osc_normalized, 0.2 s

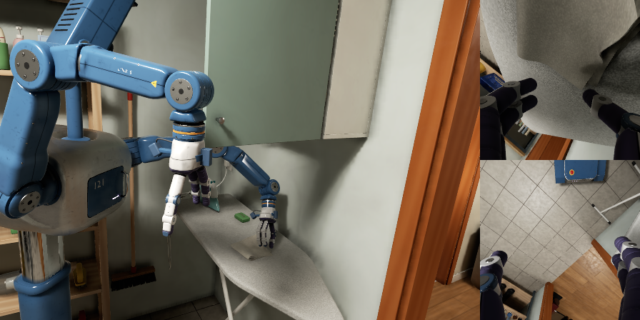R 546 -225 1329, 0 0 -100, 0 100 0, 126, tips 0 -75 146, 12 74 147, -12 74 147. L 606 427 931, 15 -54 -83, 34 82 -47, 56, tips 0 37 146, 12 -36 146, -12 -36 147. Camera 800 -769 1601, -26 93 -26, 96 29 7

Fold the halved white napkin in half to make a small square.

[0.000, 0.000, 0.000, 0.000, 0.000, 0.000, -1.00, 0.000, 0.000, 0.000, 0.000, 0.000, 0.000, 0.000, 0.000, 0.000, 0.001, 0.008, -0.031, 0.000, 0.000, 0.000, 0.11, 0.000, 0.000, 0.000, 0.000, 0.000, 0.000, 0.000, 0.000, 0.000]
